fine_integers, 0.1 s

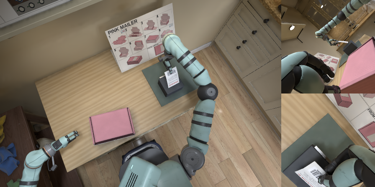R 528 -370 1042, -76 -1 -65, 65 1 -76, 0, tips 12 32 104, 16 40 105, 4 41 104. L 438 243 1014, 15 -55 -82, -21 79 -57, 17, tips 13 -25 105, 18 -54 105, 4 -54 105. Base. Camera 262 -54 1940, 24 -12 -96, -45 -89 0
52789,-36958,104232,-17029,-17234,7947,0,1228,3228,10434,1554,3967,10452,395,4093,10377,43776,24260,101405,-3847,28936,-9111,1687,1253,-2472,10476,1752,-5442,10526,376,-5397,10514,0,0,0

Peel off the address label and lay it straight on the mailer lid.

52714,-36934,104690,-17023,-17224,7964,0,1449,5125,9652,1642,2863,9993,407,3747,10192,43803,24275,101390,-3851,28935,-9115,1695,1253,-2442,10482,1820,-5464,10582,378,-5416,10521,5,8,3
